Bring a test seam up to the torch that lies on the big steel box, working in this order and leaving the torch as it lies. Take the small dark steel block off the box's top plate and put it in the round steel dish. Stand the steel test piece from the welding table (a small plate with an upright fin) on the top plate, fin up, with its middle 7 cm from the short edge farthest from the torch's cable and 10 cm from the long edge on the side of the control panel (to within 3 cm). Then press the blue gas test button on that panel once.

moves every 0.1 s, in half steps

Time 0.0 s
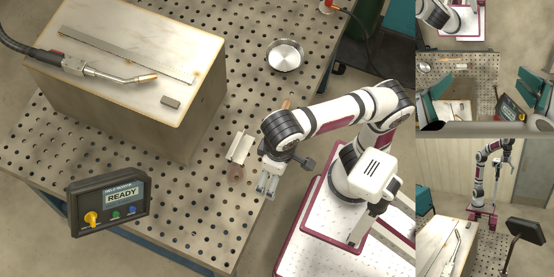C566 R518836371500600500456500410120e586817407

R502498501500500500460
R495502509500500500460
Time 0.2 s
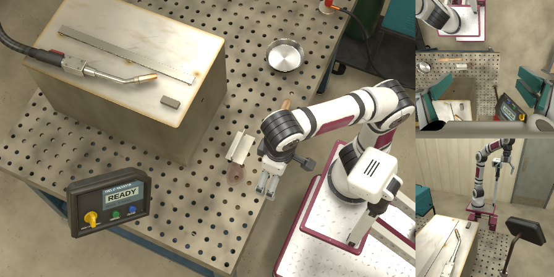C566 R518836372500600500456500410117e586817407

R486508521500500500460
R472518538500500500460
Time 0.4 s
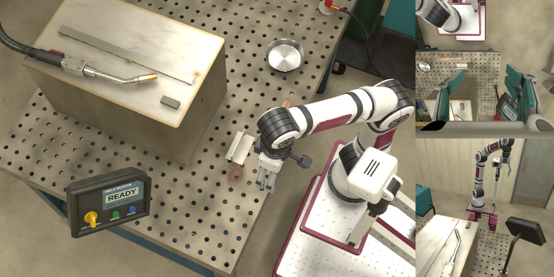C566 R516838374500600500456500410071e586817407

R460528553500500500475
R448536566
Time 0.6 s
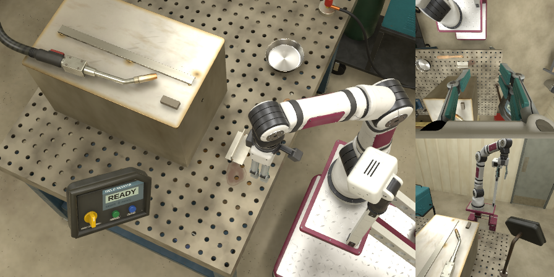C566 R512841379500600500456500410060e585817407

R440540570
R435542573
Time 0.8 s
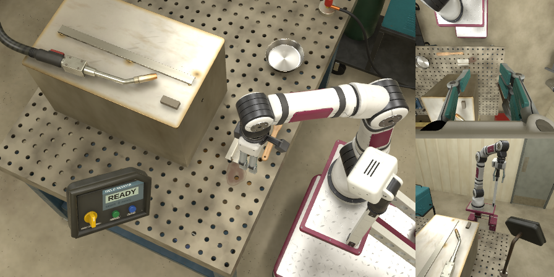C566 R503847389500600500456500410060e583817408

R435540573
R439540574
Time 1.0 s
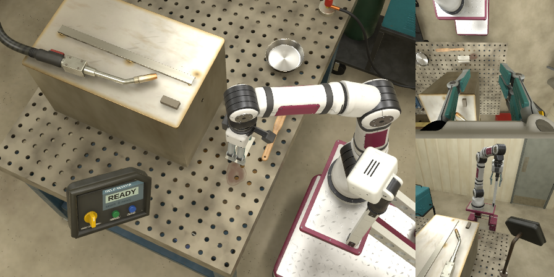C566 R496852397501600500456500410060e579817408

R443540575
R446540572
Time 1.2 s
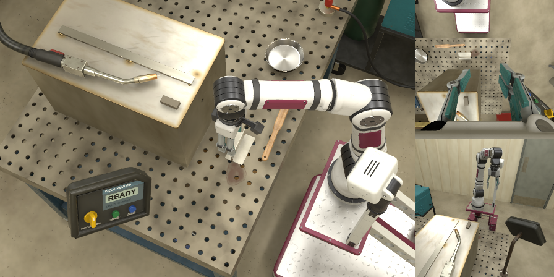C566 R490856405500600500456500410060e575818409

R445540569
R443538569
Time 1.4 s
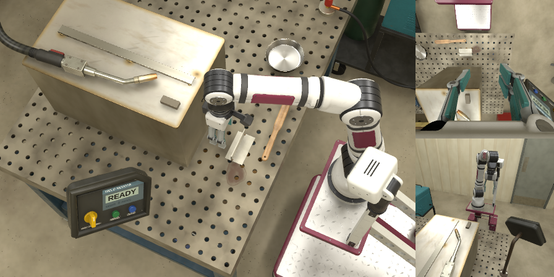C566 R484861413501600500456500410060e570819409

R440538570
R438538572
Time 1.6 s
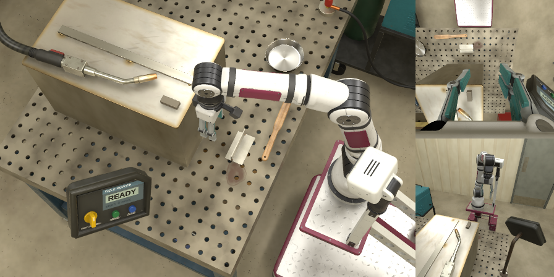C566 R477866420501600500456500410060e563820411

R435538573
R437538575
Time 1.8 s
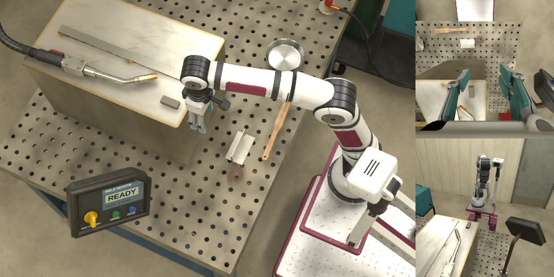C566 R469870429501600500456500410060e556823413

R437540575499502502500
R440542572
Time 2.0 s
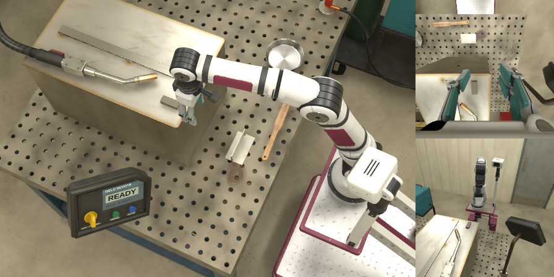C566 R462875437500600499455499410060e548826416

R442542571
R449536562
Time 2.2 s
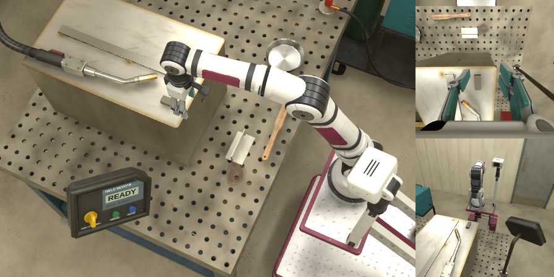C566 R456880444500600499455500411060e540830419

R455530554
R464524544
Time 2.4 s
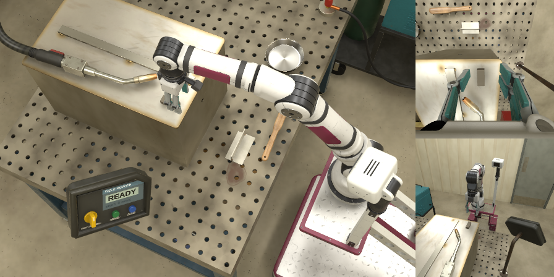C566 R451884450500600499455499410060e534835423

R474516534
R483510524
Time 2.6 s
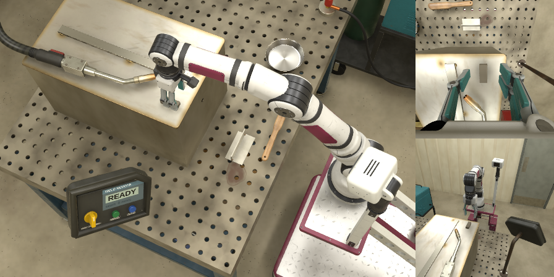C566 R448886453500600499455499411060e530838425

R489506516
R495502509
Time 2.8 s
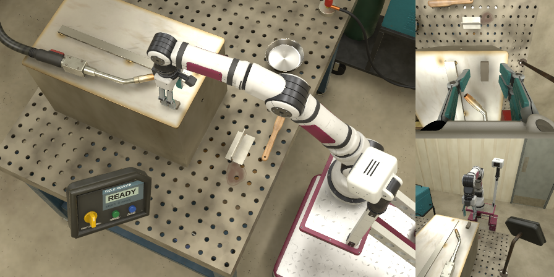C566 R447887455500600499455499411060e528840426

hold
hold
hold
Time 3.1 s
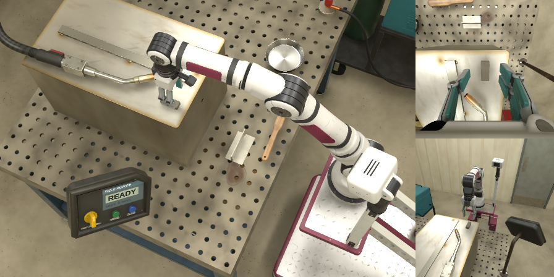C566 R447887455500600500455500411060e528840426

hold
hold
R504492499
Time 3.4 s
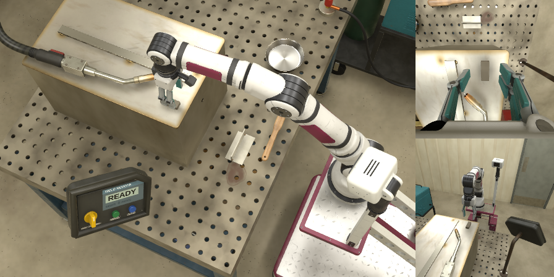C566 R447887455500600500455500411060e528840426

R504490499
hold
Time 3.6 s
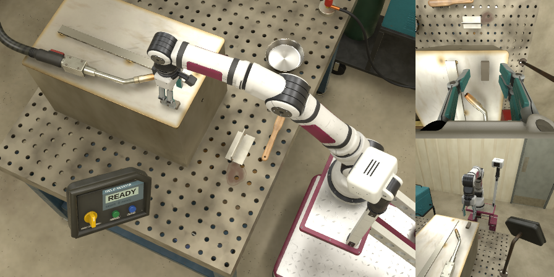C566 R447886455500600500455500411060e528840426

hold
R490506505500500500490
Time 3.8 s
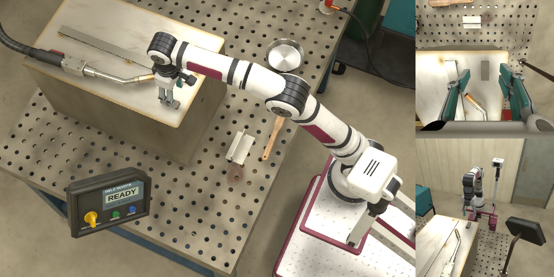C566 R447886455500600500455500411060e528840426

R478518510500498500500
R474538511
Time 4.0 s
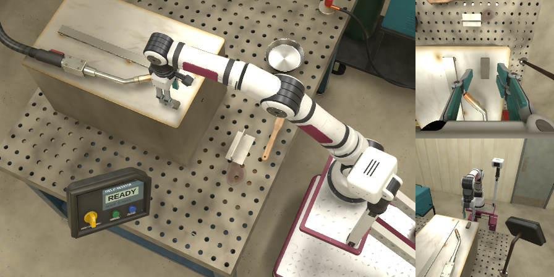C566 R444889457500600500456500410050e525842427

R479546507
R488546505
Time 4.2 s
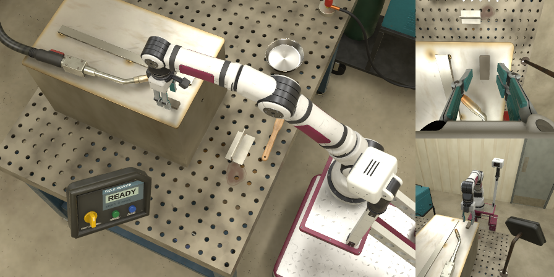C566 R442895457500600499456500410050e523844428

R496534501
R500524500
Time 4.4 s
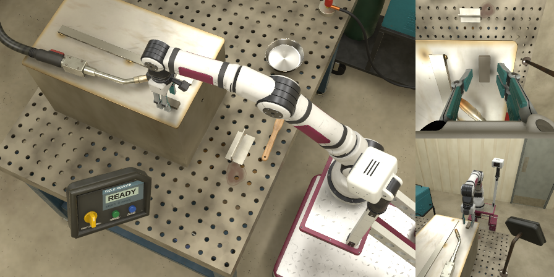C566 R441898457500600500456500410050e523845428

R502516499
R504512499
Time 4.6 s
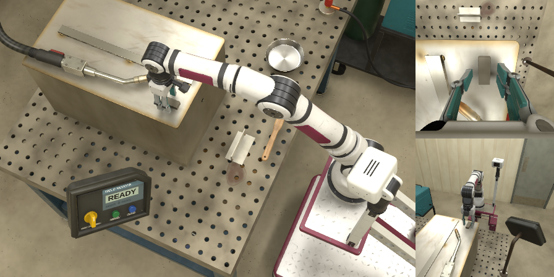C566 R441901457500600500456500410050e523844428

R502510499
hold
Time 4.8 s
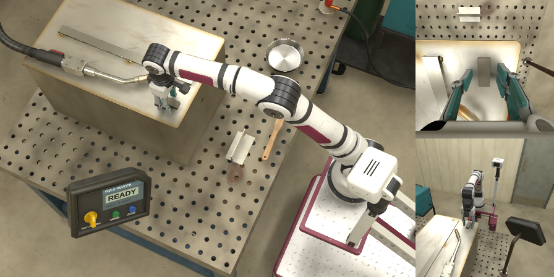C566 R441903457500600500456500410050e523844428

hold
R504496499502500501460
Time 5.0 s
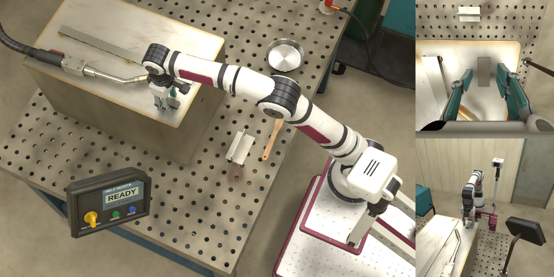C566 R441903457500600500456500410050e523844428

R504496499502500501460
R502496501500500500460
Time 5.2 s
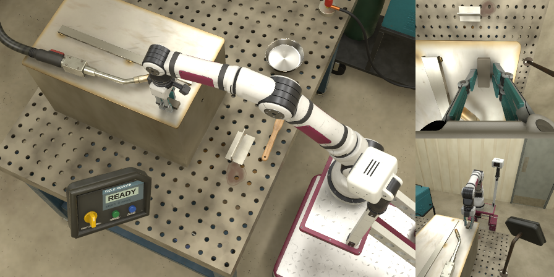C566 R441903457500600500456500410023e524844427

R502496501500500500467
hold
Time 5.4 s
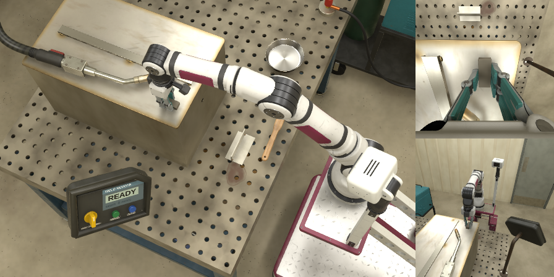C566 R441903457500600500456500410023e523844427

hold
R502492501
R504480501
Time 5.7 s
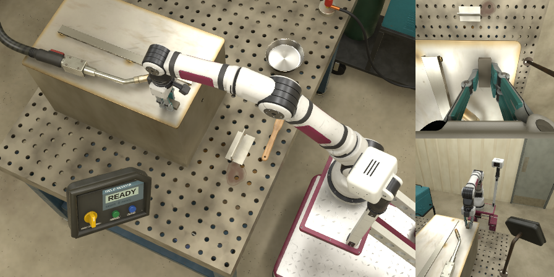C566 R441902457500600500456500410023e523844427

R504464501
R507450504
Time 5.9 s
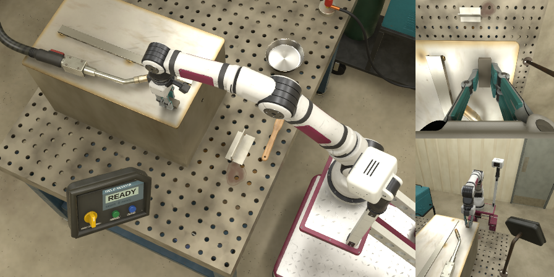C566 R441899457500600500456500410024e523844428

R513444506
R516450509
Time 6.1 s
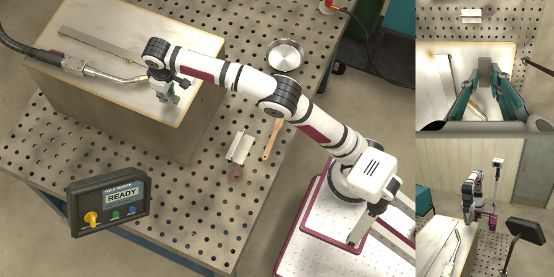C566 R442894458500600500456500410024e524844428

R516462511
R513472512
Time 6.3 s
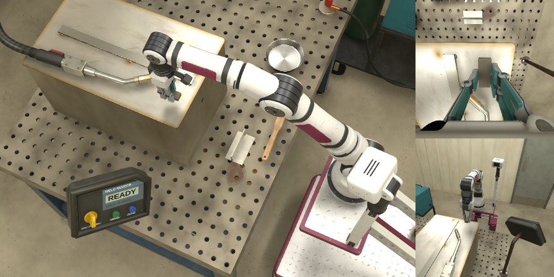C566 R444890459500600500456500410024e524843429

R510478507
hold
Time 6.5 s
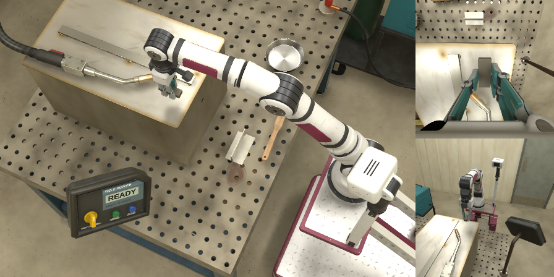C566 R445888460500600500456500410024e525843429

R504494501
hold
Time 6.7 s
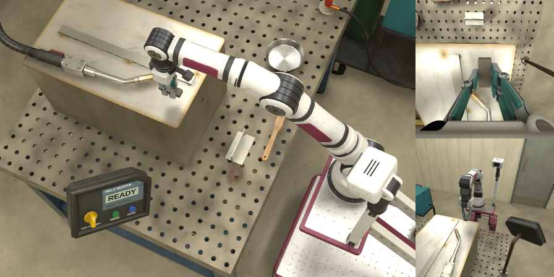C566 R445887460500600500456500410024e525843429

hold
R517492507
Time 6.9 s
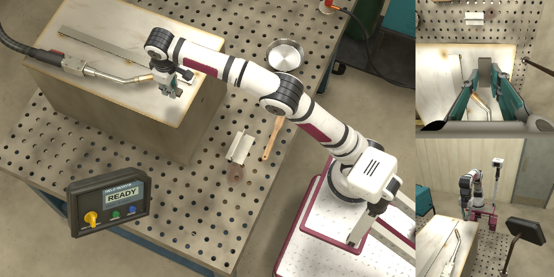C566 R445888460500600500456500410024e525843429

R537492517500498500500
R560488530499494502500
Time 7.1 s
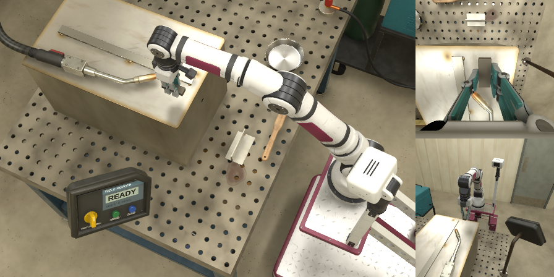C566 R448887462500600500457500410024e528840429

R578488541499488502500
R589490551500482500500
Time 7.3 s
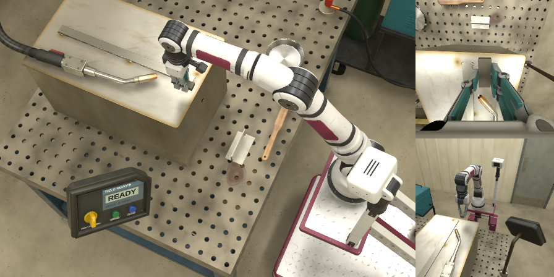C566 R457887467499600500461500408024e536835430

R592498558501476498500
R593508560501470498500
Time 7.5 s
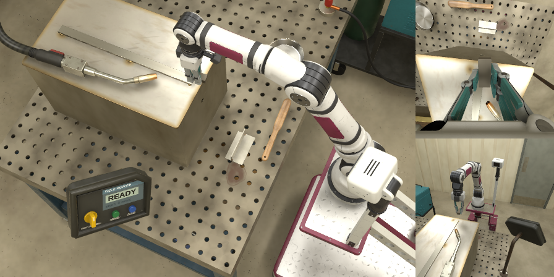C566 R466887473499600500469500405024e543831430

R594514563500468500500
R590516562500466500500
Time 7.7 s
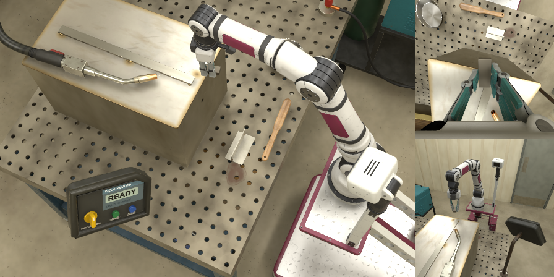C566 R477889480499600500481500402024e550828431

R587518560501466498500
R582524561501468498500
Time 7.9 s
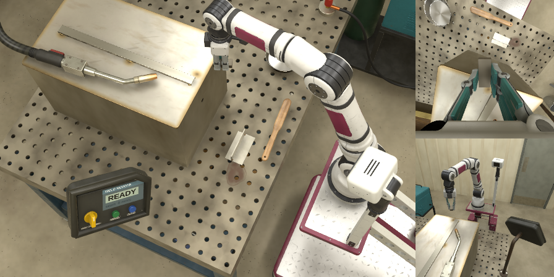C566 R486892486499600500494500400024e555826432

R580530563500468500500
R576540561500466500500
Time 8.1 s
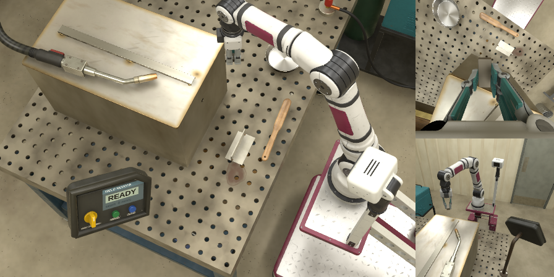C566 R495896493499600500506500400024e558825434

R573548563500466500500
R572554562500466500500
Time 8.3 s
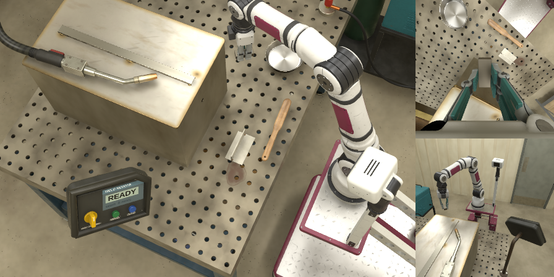C566 R503901500499600499519499402024e560825436

R566556559502468501500
R561562557502468499500
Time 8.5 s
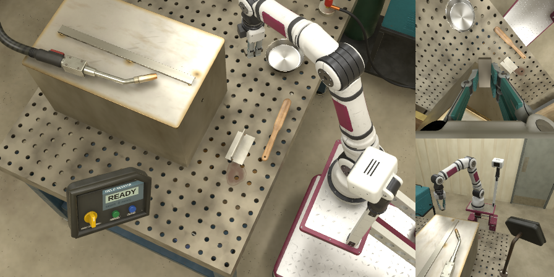C566 R510908507499600499532500405024e562826439

R552564557501466498500e491516537
R550570558500466500500
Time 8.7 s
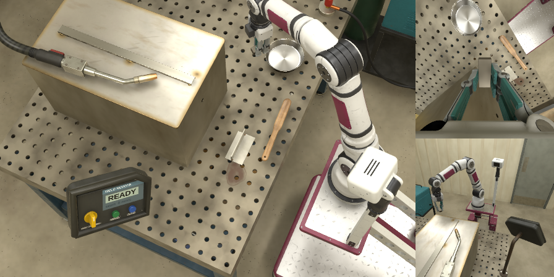C566 R516916514500600499544499410024e561828444

R544570556502468501500
R542572556502468501500
